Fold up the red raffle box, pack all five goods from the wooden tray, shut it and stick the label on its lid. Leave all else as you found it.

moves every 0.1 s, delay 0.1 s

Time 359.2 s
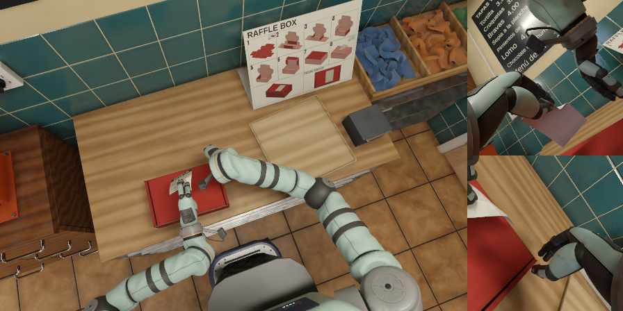C573 R489721312506599487456514589017t513524605i517554605m504554605e565701283 L470707291481556581524583449000t510461602i517457604m504447606e420710206

hold
hold
R501499499
R502499499
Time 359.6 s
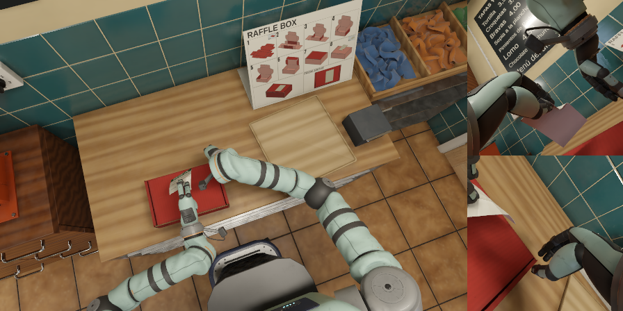C573 R489721312506599487456514589017t513524605i517554605m504554605e565701283 L470707291481555581524583449000t510461602i517457604m504447606e420710206

L502498499
hold
R501498499
hold
hold
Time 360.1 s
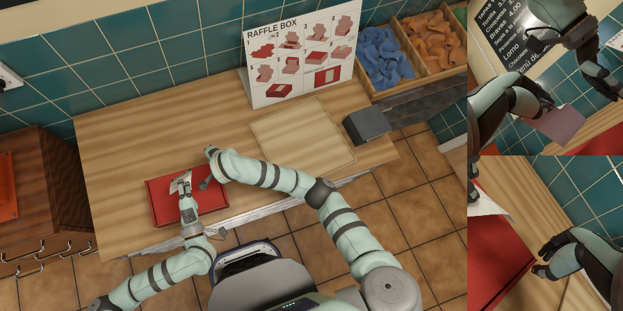C573 R489721312506599487456514589017t513524605i517554605m504554605e566701283 L470707291481555581524583449000t510461602i517457604m504447606e420710206

L500499499499503501500
L499500499497506503500
L498500498497508505500
L498500498497508505500
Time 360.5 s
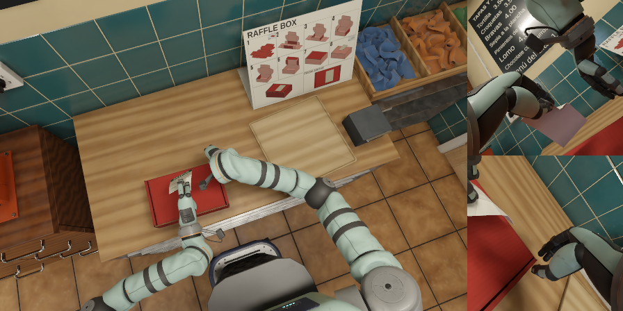C573 R489721312506599487456514589017t513524605i517554605m504554605e566701283 L470707291484557581518582446000t510461602i517457604m504447606e417707206

L499500499497508504500
L499499500497508504500
L499500499497508505500
L499500499497508505500
